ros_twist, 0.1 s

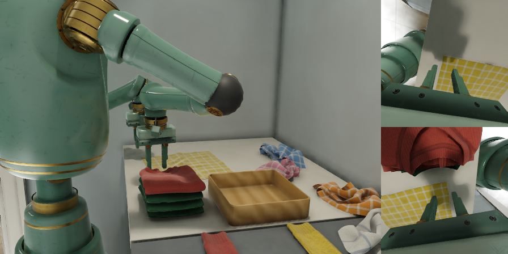R 275 -116 859, 2 3 -100, -95 31 -1, 36. L 350 101 860, 0 -5 -100, 95 -31 2, 35. Base. Camera -242 -977 1222, 58 78 -24, 80 -60 1

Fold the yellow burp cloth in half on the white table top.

right_twist: {linear: {x: -0.013, y: 0.007, z: -0.147}, angular: {x: 0.00, y: 0.00, z: 0.00}}
right_gripper: {position: 0.036}
left_twist: {linear: {x: 0.010, y: -0.004, z: -0.157}, angular: {x: 0.00, y: 0.04, z: 0.00}}
left_gripper: {position: 0.035}
cmd_vel: {linear: {x: 0.000, y: 0.000}, angular: {z: 0.00}}
